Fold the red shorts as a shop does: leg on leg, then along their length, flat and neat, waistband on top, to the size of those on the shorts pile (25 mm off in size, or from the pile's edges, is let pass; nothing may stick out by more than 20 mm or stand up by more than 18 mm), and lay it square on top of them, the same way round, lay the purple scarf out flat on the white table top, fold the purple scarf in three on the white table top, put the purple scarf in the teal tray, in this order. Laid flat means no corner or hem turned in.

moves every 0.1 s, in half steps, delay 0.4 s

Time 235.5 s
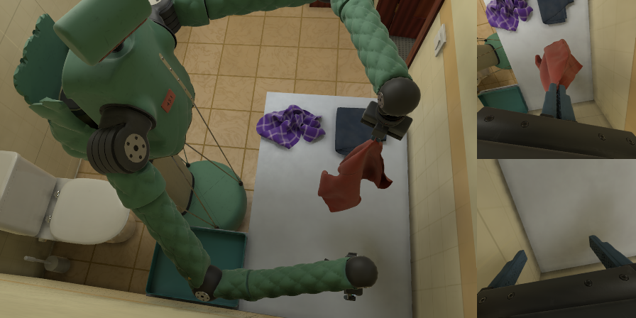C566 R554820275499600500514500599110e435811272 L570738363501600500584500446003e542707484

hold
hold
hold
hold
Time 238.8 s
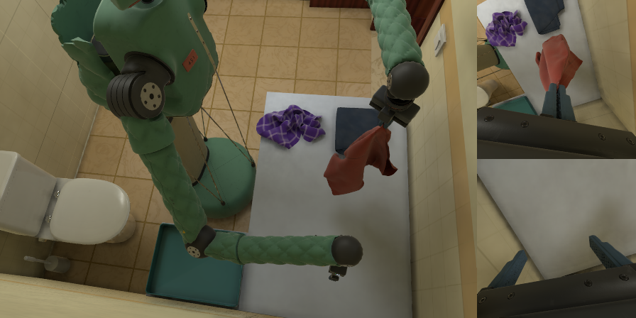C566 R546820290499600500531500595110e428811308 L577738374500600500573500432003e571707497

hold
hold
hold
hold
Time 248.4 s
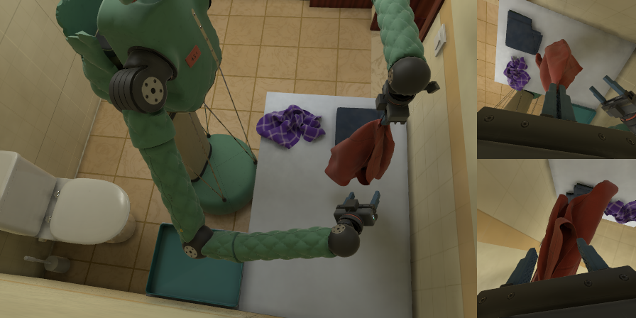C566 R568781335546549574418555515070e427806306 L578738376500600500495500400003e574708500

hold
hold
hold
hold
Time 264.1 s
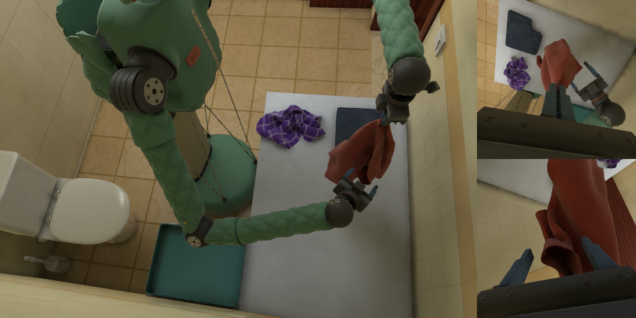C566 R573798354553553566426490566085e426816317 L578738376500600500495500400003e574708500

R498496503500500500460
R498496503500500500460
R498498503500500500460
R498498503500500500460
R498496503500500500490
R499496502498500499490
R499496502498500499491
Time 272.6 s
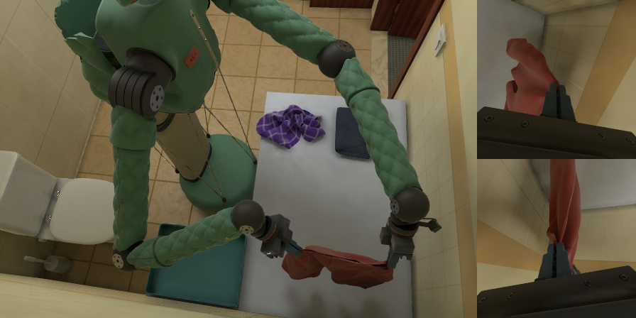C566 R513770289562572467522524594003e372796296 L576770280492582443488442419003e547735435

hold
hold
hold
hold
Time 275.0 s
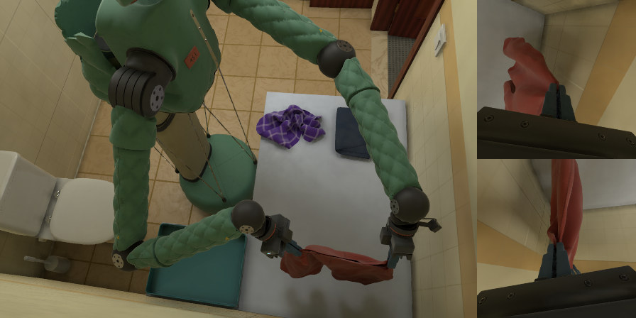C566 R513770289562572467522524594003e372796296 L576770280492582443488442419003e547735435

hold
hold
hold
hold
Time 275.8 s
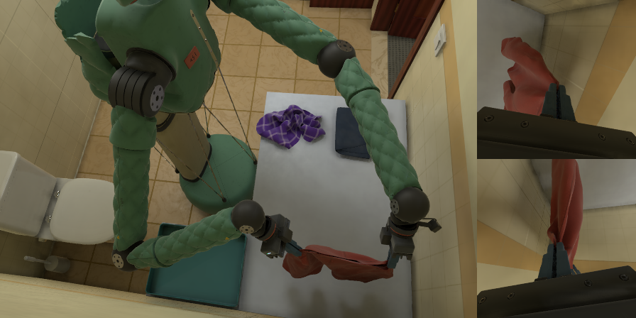C566 R513770289562572467522524594003e372796296 L576770280492582443488442419003e547735435

hold
hold
hold
hold
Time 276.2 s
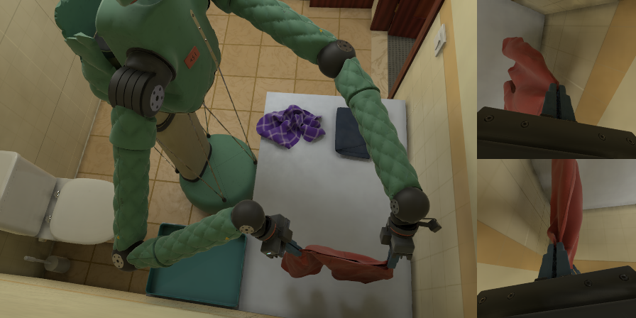C566 R513770289562572467522524594003e372796296 L576770280492582443488442419003e547735435

hold
hold
hold
hold
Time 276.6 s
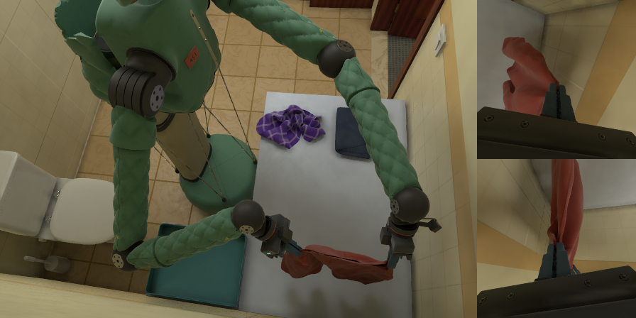C566 R513770289562572467522524594003e372796296 L576770280492582443488442419003e547735435

hold
hold
hold
hold
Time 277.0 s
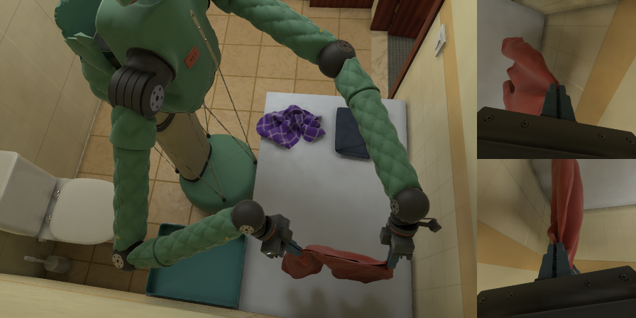C566 R513770289562572467522524594003e372796296 L576770280492582443488442419003e547735435

hold
hold
R498510511 L499508509
R498528518501502503500 L502526516
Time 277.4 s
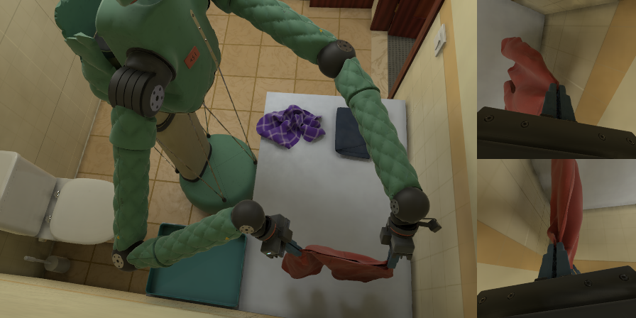C566 R513770289562572467522524594003e372796296 L576770280492582443488442419003e547735435

R497548527501502506500 L505548525499500502500
R498562532502502508500 L510562533e493536503
R500568540501502510500 L510568540
R504568545501502510500 L508570546
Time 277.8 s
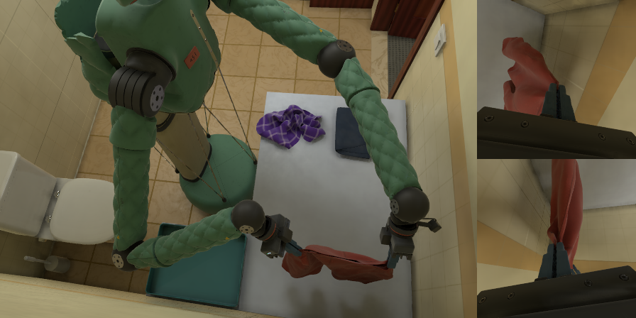C566 R513771289562572467522524594003e372796297 L576771280492582443488443419003e547735435

R504564553501502510500 L507568552
R502562556500502512500 L506566557
R502558559500502512500 L508562560e504540534
R505558563501502513500 L508560565
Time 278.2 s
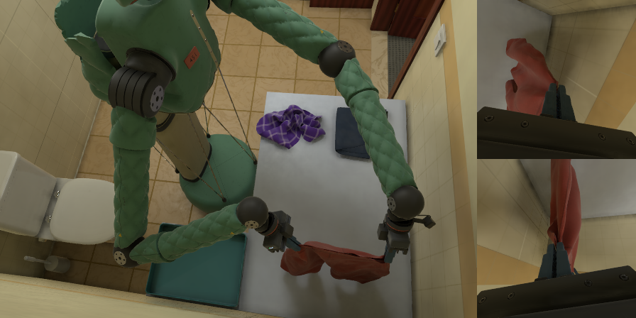C566 R514784295557575467522525594003e371800300 L578784286491582443489442419003e549743441

R507558567500502512500 L507558569
R506558568500502512500 L507558569
R506558568501502510500 L507556569
R507556569501502510500 L507554569e502532544
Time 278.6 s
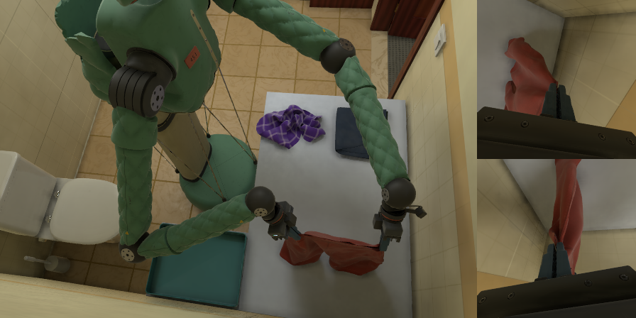C566 R515798307550580466522526594003e374805304 L579799297492582443489442419003e553754452

R506554571500502512500 L507554569
R507556574500502512500 L508554572
R507558569500502512500 L507554569
R507558567500502512500 L507554567
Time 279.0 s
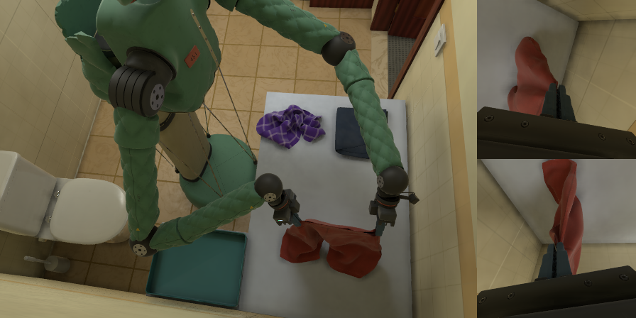C566 R517812321542584466521528594003e380812310 L581812311492582443489442419003e556763466

R507558567501502510500 L508558565
R505558563501502510500 L509562563503500499500
R506560561499502509500 L505562563e492526531
R507562559499502509500 L505562563
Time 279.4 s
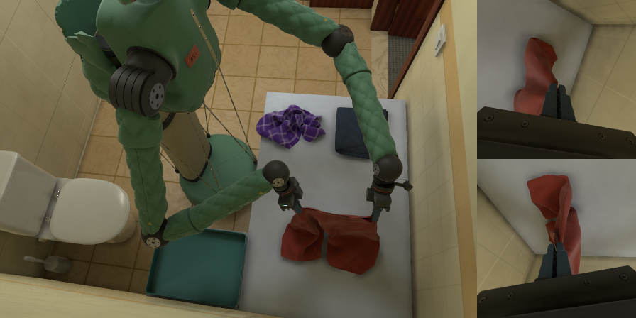C566 R519825335535587465520530593003e386820319 L583825326492582443489442419003e557770480

R508562560500502507500 L505560563502500501500
R508562565500502507500 L506562564503500499500
R506558564499502509500 L507558562
R506558564501500510500 L508562565503500499500
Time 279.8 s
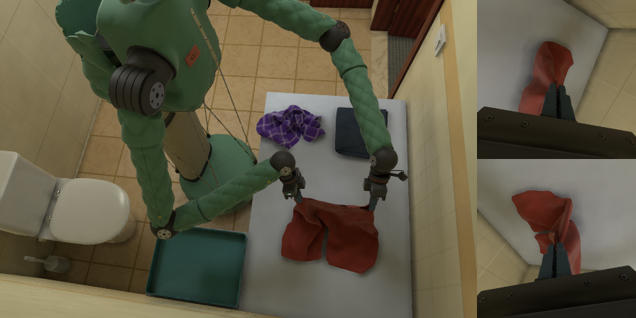C566 R521838349527589464519531593003e392826328 L585839339492582444488443418003e556776491

R508556565501500510500 L505558565e490520529
R508554565500502507500 L503552564
R507550567500502507500 L507548567503500499500
R504546567499502509500 L508544568
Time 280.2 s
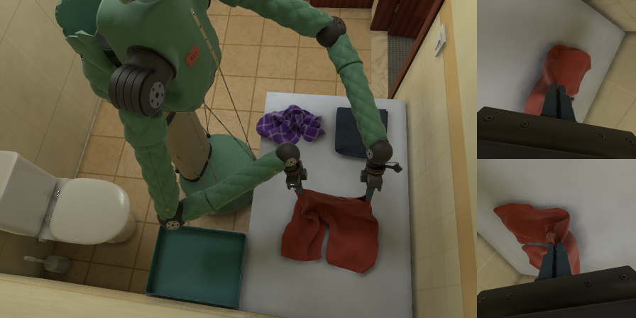C566 R523852362521591464518533593003e396832338 L587853352492583445488445418003e554782501

R505542573500502507500 L508542572503500499500
R507538576501500506500 L509538575
R509536578501500506500 L509532578503500499500
R509534578501502506500 L508532579503500499500e493504541
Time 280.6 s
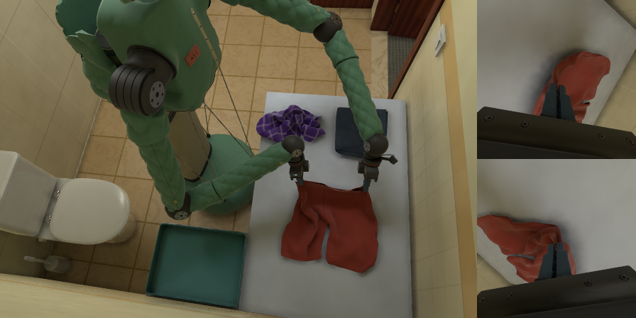C566 R524865375515592464517534593003e401837348 L589865366492584447488446417003e552786511

R509530578501502506500 L509530575503500499500
R509524575501500506500 L511526571503500499500
R506516557e534504536 L506518557
R503510540501500503500 L503512543
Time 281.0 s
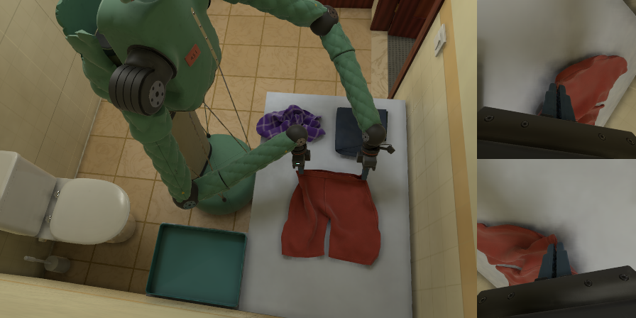C566 R526874391510593464516534593003e407841360 L591874382492585448488448416003e550788522

R501504517 L500506519
R498500503
hold
hold
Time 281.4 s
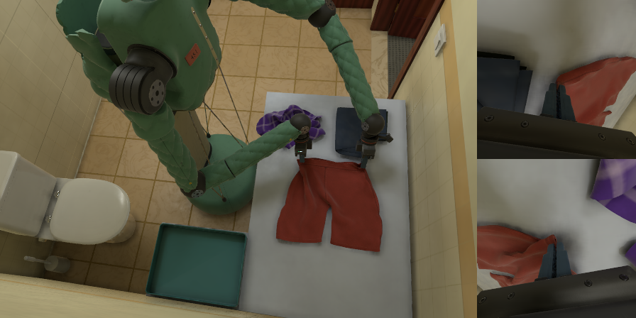C566 R529880406506593464515534593003e412843370 L593880397493586449488449415003e549788533

L497496501
hold
hold
R498498496
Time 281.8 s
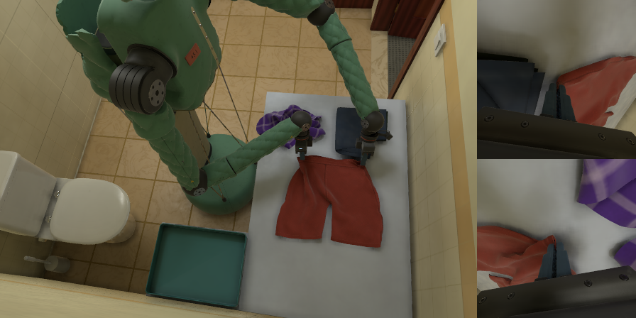C566 R529881409505593465515534593003e413843372 L594881399492586449488449415003e548789534

R496498495
hold
hold
hold
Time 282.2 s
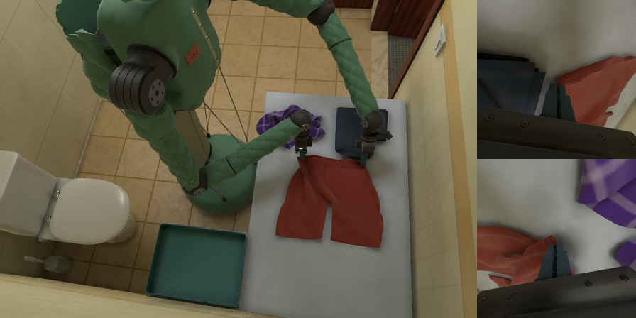C566 R529881409505593465515534593003e413843372 L594881399492586449488449415003e548789535

R498498499500500500519 L497498501502500501519
hold
L497496498
L497498501501500498500
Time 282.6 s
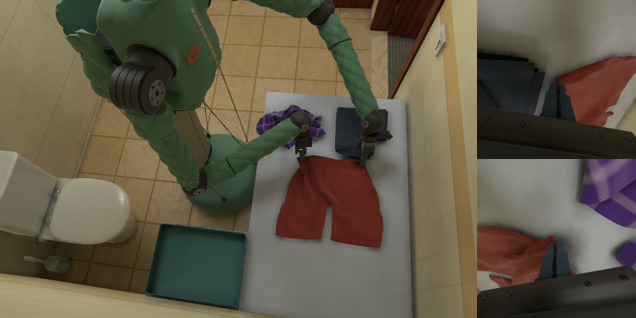C566 R529881408505593465515534593003e413843372 L594881399492586450488449415003e548789535

L497502501
hold
hold
hold
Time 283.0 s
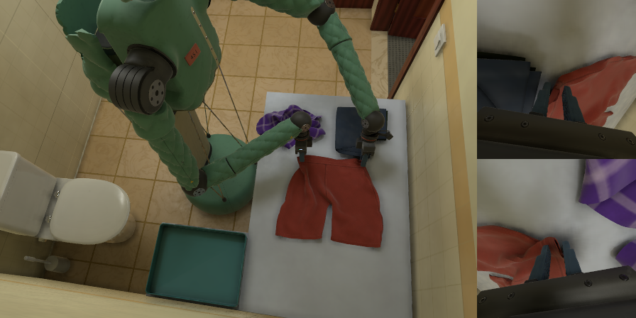C566 R529881408505593465515534593022e413843372 L594881399492586450488449415022e548788534

R498492503 L498496503
R496488507500500500504 L498492506
R493482510 L500484512
R494478513 L498476513500500500504
R495476511 L498474513
R496476509 L501476513
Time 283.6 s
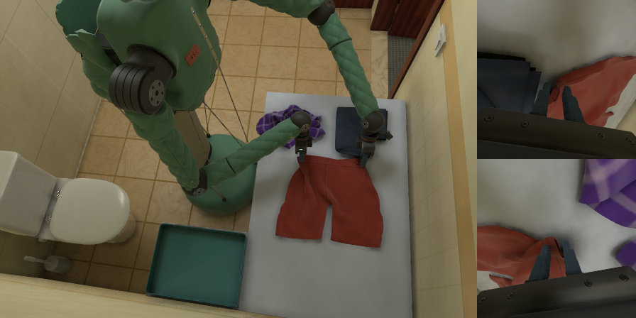C566 R529881409505593465515534593022e413843372 L594881399492586450488450414022e548788534

R497476505 L500478512
R499476502 L497478508
R498476499503496499500 L498482503502496501500
R498476499504492501505 L501484503506488502500
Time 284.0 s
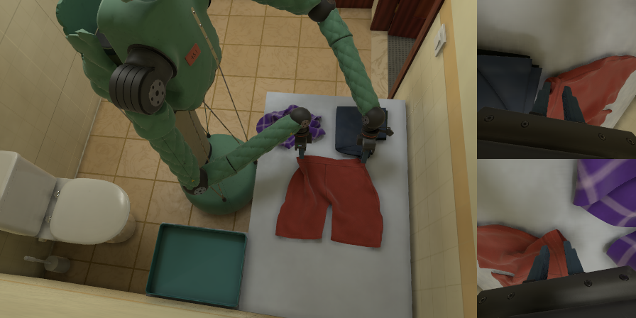C566 R528877411505593465515534593026e414843373 L594877402492586450488450414022e549787538

R499478494507488504500 L498486499512480503500
R499476490508482505500 L501486496516476505503e515486474
R499476483511480505500 L500490493518472505500
R501478477511480505500 L500490493518470505505
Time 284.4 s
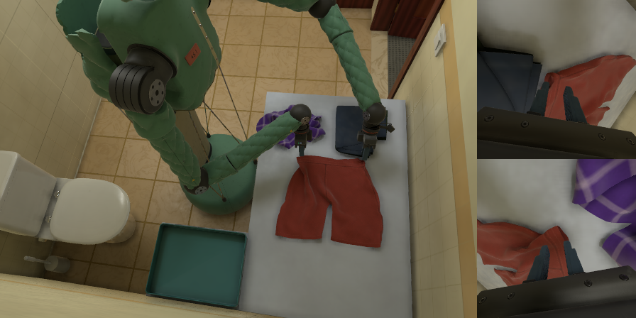C566 R528872412505594465514534593026e415843373 L594873404493587450489450414026e549785541

R504478472511480505500 L498490492518472505500
R505476467513478506505 L500488493518472505500
R505476463513478506500 L498490492518470505500
R506476461511480505500 L498492492518470505504
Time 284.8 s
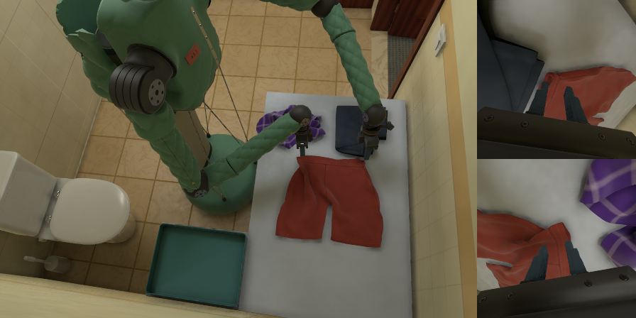C566 R528867410506596472501528596031e415842369 L595871404498591459506459409029e552782538

R506476458511480505500 L499492490518472505500
R507476457511480505500 L501492491518472505500
R507478457511480505500 L498492489517472506500
R507480457511480505503 L497494493517470506504
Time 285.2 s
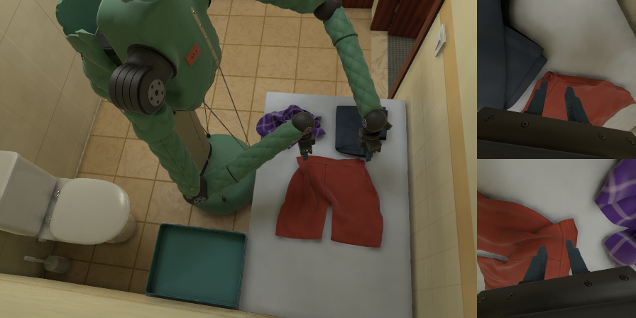C566 R530863404506598481485519597036e416840361 L595870402502596471528472408031e554781532

R506480458513480506500 L496494495518470505500
R506482461511480505500 L497494498518472505500e507494449
R508482462507480504500 L497494498514472504500
R509484461505480503500 L497494498509470504500
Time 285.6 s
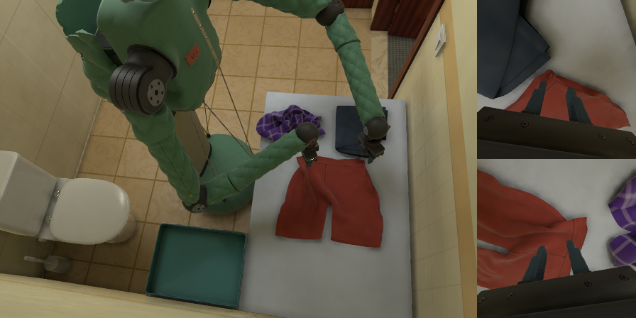C566 R532858395504599490470511595036e417837352 L596869400502599484548485413035e555780524

R511486462503478502500 L496498499506470502500
R511486462502478501503 L498496499503472499506
R511484462500480500500 L500496500500472500500
R512484460500480500500 L500496500500470500500
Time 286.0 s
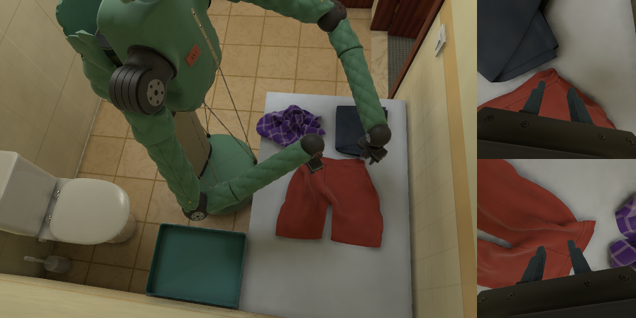C566 R534855386501600498456502590039e418834344 L595868399500600497566497425039e556779517

R513484458500480500500 L497498501500470500497
R515486459500480500500 L497498501498470499500
R516488460498480499500 L497498501500470500500
R517488459498478499500 L497498501500470500509
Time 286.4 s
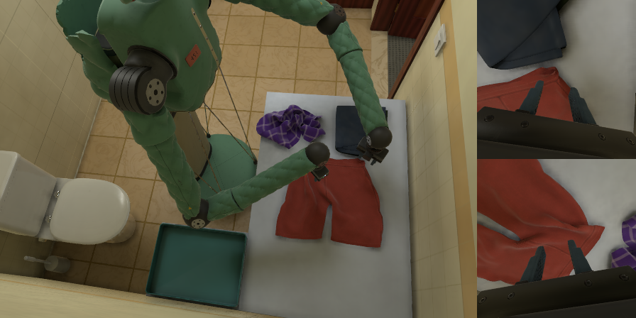C566 R536852377500600500442500582042e421829335 L595868399500600500581500441045e555781515

R518490457500480500505 L499496502500472500500
R520490458500480500503 L499496502500472500514
R518490457500480500500 L499496502500470500500e497504483
R520490455500480500500 L497498501500470500486
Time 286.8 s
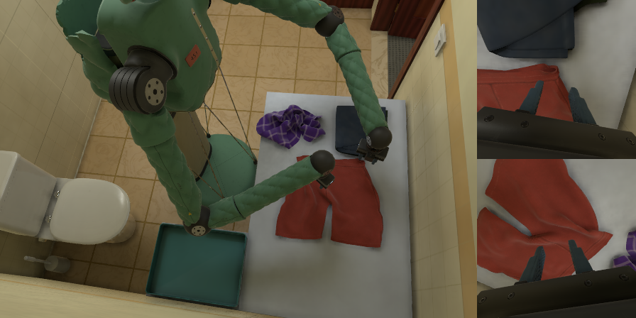C566 R540850368500600500430500572042e423824327 L595868398500600500592500461045e554783515

R521492457500480500500 L499498502500472500500
R519494460500482500500 L496498502500474500500
R514492471499486497500 L498496503498480499500
R508494481498490499500 L499496502498486499500
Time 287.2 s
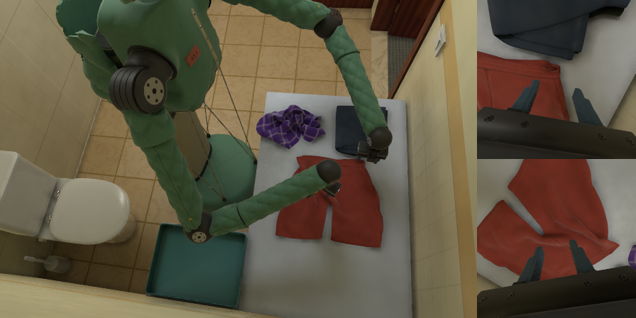C566 R544849358500600500420500560045e425818320 L595868398500600500598500482059e553785514

R504494491
R501496498500498500500
hold
hold
